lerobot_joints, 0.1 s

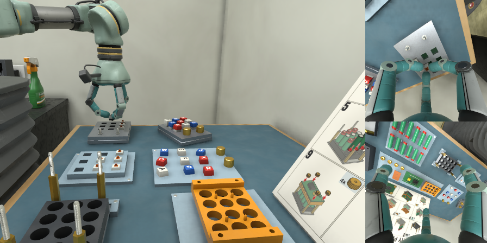R joints 122 53 -90 104 -119 141 91, 419 -292 1076, 0 0 -100, 0 100 0, 142, tips 0 -82 147, 71 41 147, -71 41 147. L joints 100 49 -101 132 -118 99 -128, 370 203 848, 0 -1 -100, -100 0 0, 13, tips 0 15 132, 13 -7 132, -12 -7 132. Torso joints 255. Camera 456 -429 1025, 15 95 -28, 99 -15 4
{"right_j1.pos": 121.9, "right_j2.pos": 53.0, "right_j3.pos": -89.9, "right_j4.pos": 104.2, "right_j5.pos": -118.7, "right_j6.pos": 140.8, "right_j7.pos": 91.1, "right_grip.pos": 100, "right_thumb_x.pos": 0.0, "right_thumb_y.pos": -81.8, "right_thumb_z.pos": 146.7, "right_index_x.pos": 70.7, "right_index_y.pos": 40.7, "right_index_z.pos": 146.7, "right_middle_x.pos": -70.7, "right_middle_y.pos": 40.7, "right_middle_z.pos": 146.7, "left_j1.pos": 99.9, "left_j2.pos": 49.3, "left_j3.pos": -101.3, "left_j4.pos": 132.1, "left_j5.pos": -118.3, "left_j6.pos": 99.1, "left_j7.pos": -128.4, "left_grip.pos": 9, "left_thumb_x.pos": 0.0, "left_thumb_y.pos": 14.8, "left_thumb_z.pos": 132.3, "left_index_x.pos": 13.4, "left_index_y.pos": -7.2, "left_index_z.pos": 132.4, "left_middle_x.pos": -12.2, "left_middle_y.pos": -6.9, "left_middle_z.pos": 132.4, "t1.pos": 255.4}

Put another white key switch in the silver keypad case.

{"right_j1.pos": 121.9, "right_j2.pos": 52.9, "right_j3.pos": -89.9, "right_j4.pos": 104.1, "right_j5.pos": -118.7, "right_j6.pos": 140.8, "right_j7.pos": 91.1, "right_grip.pos": 100, "right_thumb_x.pos": 0.0, "right_thumb_y.pos": -81.8, "right_thumb_z.pos": 146.7, "right_index_x.pos": 70.7, "right_index_y.pos": 40.7, "right_index_z.pos": 146.8, "right_middle_x.pos": -70.7, "right_middle_y.pos": 40.7, "right_middle_z.pos": 146.8, "left_j1.pos": 98.8, "left_j2.pos": 51.2, "left_j3.pos": -102.9, "left_j4.pos": 132.2, "left_j5.pos": -120.0, "left_j6.pos": 98.2, "left_j7.pos": -129.6, "left_grip.pos": 0, "left_thumb_x.pos": 0.0, "left_thumb_y.pos": 9.8, "left_thumb_z.pos": 129.3, "left_index_x.pos": 5.4, "left_index_y.pos": -2.9, "left_index_z.pos": 126.9, "left_middle_x.pos": -4.2, "left_middle_y.pos": -2.6, "left_middle_z.pos": 127.0, "t1.pos": 255.4}
